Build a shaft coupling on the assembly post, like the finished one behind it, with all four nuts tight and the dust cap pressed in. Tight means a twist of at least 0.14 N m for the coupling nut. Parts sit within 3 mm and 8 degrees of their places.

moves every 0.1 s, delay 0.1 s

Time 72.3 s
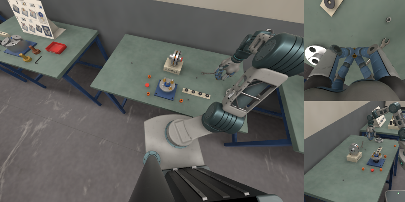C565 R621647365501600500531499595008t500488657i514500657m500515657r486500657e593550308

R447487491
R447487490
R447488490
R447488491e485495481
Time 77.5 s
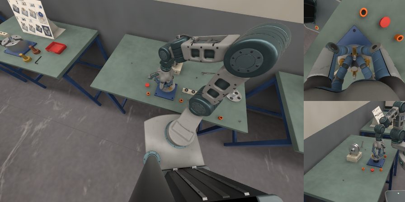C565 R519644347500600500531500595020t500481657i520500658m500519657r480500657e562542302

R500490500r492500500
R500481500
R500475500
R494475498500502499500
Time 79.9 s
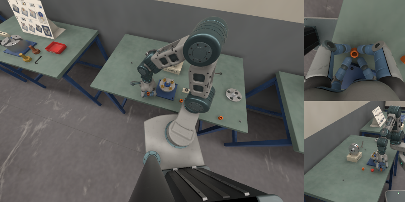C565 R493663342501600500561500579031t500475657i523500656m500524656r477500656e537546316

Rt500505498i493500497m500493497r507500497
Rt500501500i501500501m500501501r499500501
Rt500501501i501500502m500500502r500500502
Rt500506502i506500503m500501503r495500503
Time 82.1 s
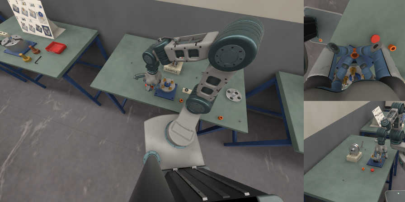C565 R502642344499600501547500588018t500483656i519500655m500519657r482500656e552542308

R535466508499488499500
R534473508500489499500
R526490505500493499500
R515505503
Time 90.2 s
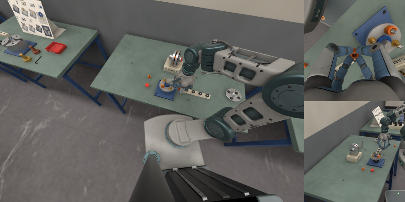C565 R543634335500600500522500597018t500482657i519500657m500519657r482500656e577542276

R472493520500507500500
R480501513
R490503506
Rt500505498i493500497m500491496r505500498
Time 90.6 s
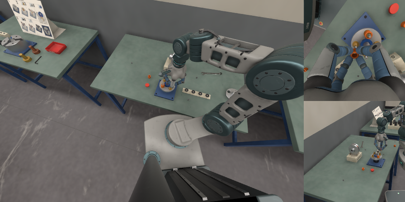C565 R532632343501600500530500595018t500482657i519500657m500519657r482500656e572543287

R500500501
hold
hold
R500503500
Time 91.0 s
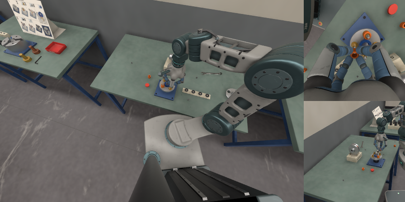C565 R532632343500600500530500595018t500482657i519500657m500519657r481500657e571543287

R500506499
R500510499
R500514500
R500516500
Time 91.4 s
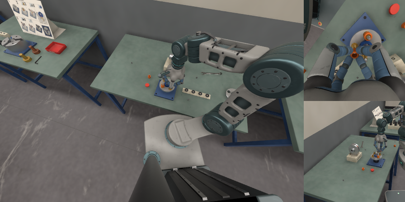C565 R532636343500600500530500595018t500482657i519500657m500519657r481500657e570543289

R500515500
R500515499
R500514500
R500508500
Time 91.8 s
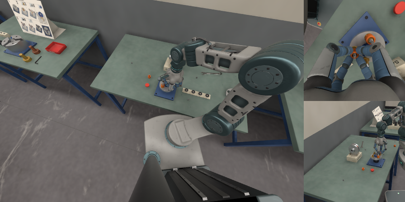C565 R532642343500600500530500595018t500482657i519500657m500519657r481500657e569543290

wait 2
Rt500503499i496500498m500495498r503500499
Rt500500499i499500500m500499500r500500499
Rt500498500i502500500m500502500r498500500
Rt500496500i504500500m500504500r496500500
Rr496500500
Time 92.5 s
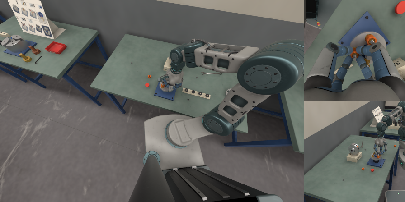C565 R532643343500600501530499595020t500481657i520500657m500520658r480500657e569544291

Rt500497500r498500500
Rt500498500m500502500r498500500
Rt500498500i501500500
Rr499500501
Rr499500501
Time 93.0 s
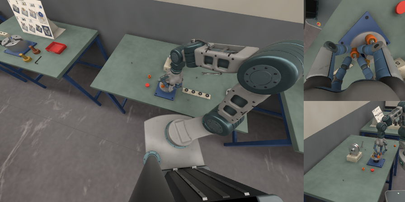C565 R532643343500600500530499595029t500476657i524500657m500524658r476500658e569544291

Ri501500500
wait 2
R500493501t500496500i504500500m500504500r496500500
R500486501
R500479500m500503500r497500500
R499475501
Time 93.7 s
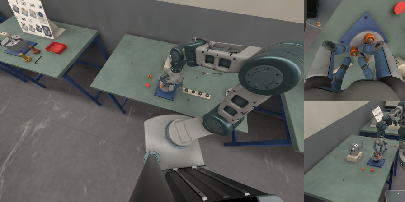C565 R532640343500600500530499595035t500473657i527500657m500527658r473500658e570543290

R492471507
R484472516
R475484527
R467498535
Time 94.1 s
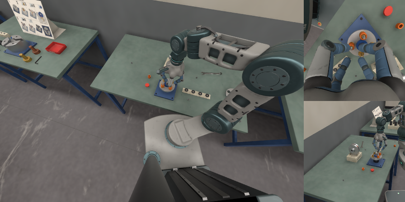C565 R529629346500600501530499595037t500472657i528500657m500528658r472500658e570543290

R463509538
R464515538
R465519537e468518539
R466523536
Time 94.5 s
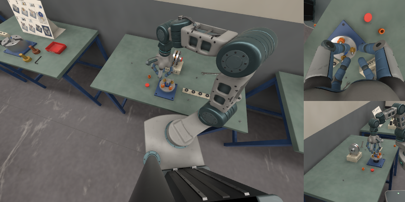C565 R513631363501600500530500595037t500472657i528500657m500528658r472500658e555549312

R468527534
R469530532
R474535527
R480538521
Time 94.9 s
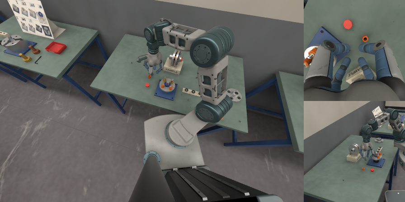C565 R500643377501600499530500595037t500472657i528500657m500528658r472500658e542557326

R488534513
R495526506
R499514501
R500505500
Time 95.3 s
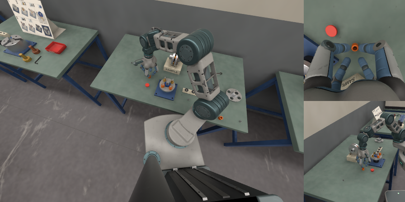C565 R495655382501600500530500595037t500472657i528500657m500528658r472500658e538562331

hold
hold
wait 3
R500500499
hold
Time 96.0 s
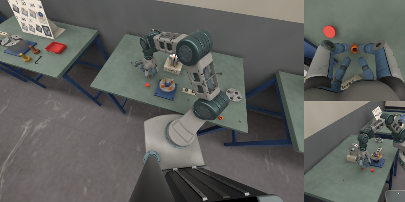C565 R495656382500600500530499595037t500472657i528500657m500528658r472500658e538562331

hold
hold
R501507501t500501500i498500500m500497499r503500499
R500515501t500504499i494500498m500493497r508500497
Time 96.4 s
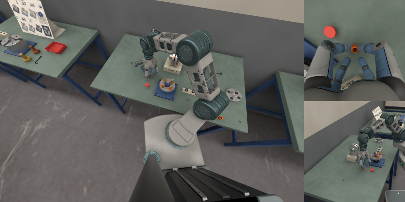C565 R495657382500600501530499595036t500472657i528500657m500528657r472500658e538562332

R500517501t500501500i499500500m500498499r502500499
R500514500t500503499i495500498m500495498r505500498
R500508500t500499500i500500501m500501501r499500501
Rt500503499i496500499m500497499r504500499
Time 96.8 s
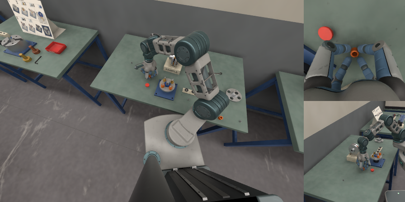C565 R495663382500600500530500595029t500475657i524500656m500523656r477500656e537564333

Rt500505498i492500497m500493497r508500497
Rt500507497i491500496m500491496r509500496
Rt500498501i502500501m500503501r498500501
Rt500498501i499500500m500501501r501500500
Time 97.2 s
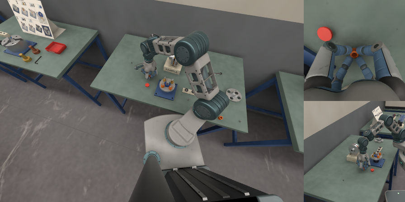C565 R495663382500600500530499595021t500479655i520500655m500519654r481500655e536564333

Rt500501500i494500498m500496499r505500498
Rt500505498i492500497m500492497r508500497
Ri492500497
hold
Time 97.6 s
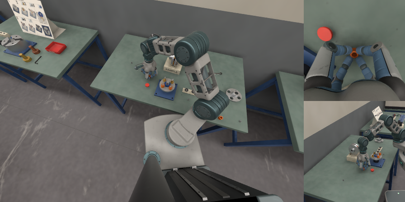C565 R495663382500600500530499595019t500480655i519500655m500518654r482500655e536564333

Rr507500497
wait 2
R500494500
R502487499
R509476493
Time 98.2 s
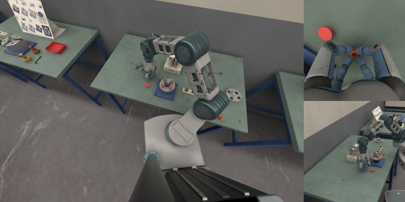C565 R495661382500600501530499595019t500480655i519500655m500518654r482500655e537564333

R518467486e520484479
R526461480499501500500
R530460477
R532461475
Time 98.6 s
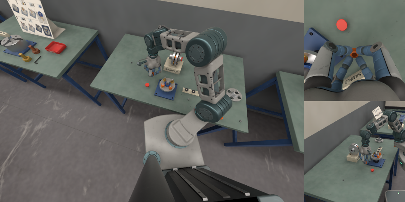C565 R503647376500600501531500595019t500480655i519500655m500518654r482500655e544557325

R533462474
R534465474
R533472475
R526488480
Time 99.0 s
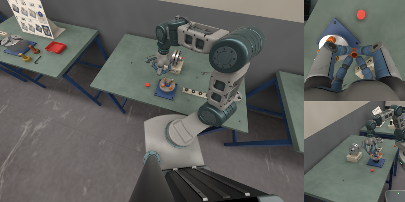C565 R519630364500600501531499595019t500480655i519500655m500518654r482500655e560546307

R517503487t500502500
R508507495
hold
hold
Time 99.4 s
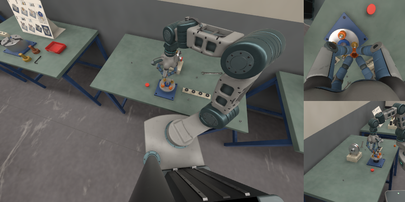C565 R523631360500600500531500595019t500480655i519500655m500518654r482500655e563546303

R500500500
R500501500
R500503500
R499506500m500495498
R499510500
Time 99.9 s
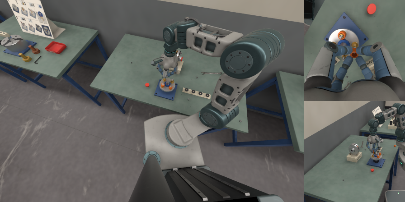C565 R523632360500600500531500595019t500480655i519500655m500518654r482500655e563546304

R500514500
R500516500t500502499
R500516500
R500515500
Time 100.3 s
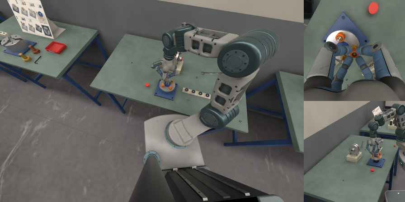C565 R523638360500600500531500595019t500480655i519500655m500518655r482500655e561546305

R501513500
R501508500
Rr507501497
Rr507501497
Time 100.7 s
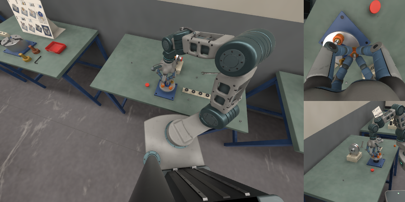C565 R523642360500600500531500595019t500480655i519500655m500518655r482500655e561547307

Rr507501497
Rt500501499i494501497m500496498r505501497
Rt500500499i498500499m500499499r502500499
Rt500499500i501500500m500501500r499500500
Rt500500501i500500499m500499500r500500501
Rt500501500i499500500m500499500r501500500
Rt500501500i499500500m500499500r501500500
hold
R500499500t500497500i502500500m500503500r497500500
R500494500t500496500i503500500r497500499
R499487500m500503500r497500499
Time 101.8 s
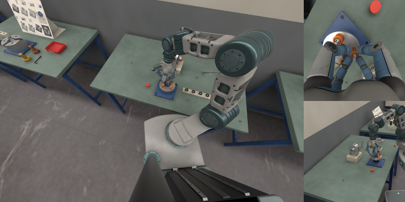C565 R523642360500600500531500595023t500478655i521500656m500520655r480500656e561547306

R500479500t500498501i503500501m500503501r496500501
R502475499t500498501i504500501m500504501r496500501
R512477491t500497501m500505502r496500502
R525482482t500497501i503500501r497500502
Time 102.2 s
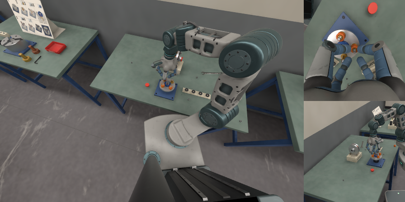C565 R524634360500600500531500595029t500475656i524500656m500523655r476500656e562546304

R537492474i502500501r497500501
R543501470t500499501m500502501r498500501
R544507469
R544509469i501500500e515496461
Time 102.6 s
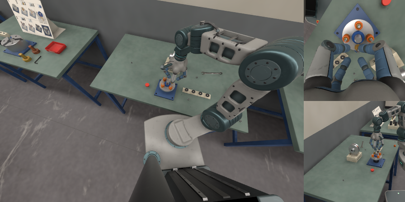C565 R540631349500600500531500595036t500472657i527500657m500527657r473500657e574542286

R544511469
R544512468
R544512470
R544512470500500500500
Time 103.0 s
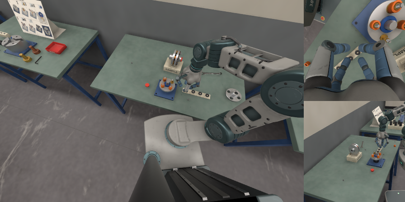C565 R556636337500600500531500595036t500472658i528500657m500528657r472500658e577542274

R544512469
R544512469
R544512470
R544512469
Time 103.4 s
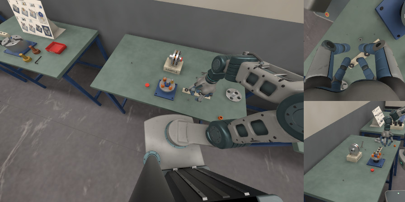C565 R575641324499600501531500595036t500472658i528500657m500528657r472500658e579542260

R544512469
R544512469
R544513469
R543514470
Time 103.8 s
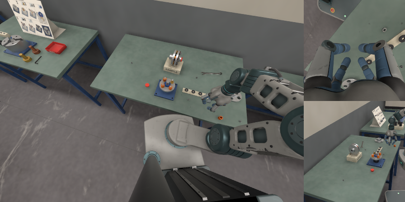C565 R594646311499600500531500595036t500472658i528500657m500528657r472500658e577542253

R541515471
R539516473e509503502
R530515480
R519513486
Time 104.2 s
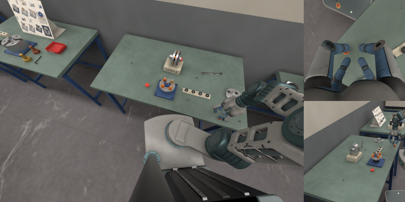C565 R611653298499600500531500595036t500472658i528500657m500528657r472500658e578542252

R510508496
R503503499
hold
hold
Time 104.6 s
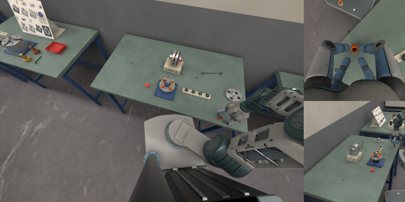C565 R617656295500600500531500595036t500472658i528500657m500528657r472500658e581543254

hold
hold
R500500501
hold
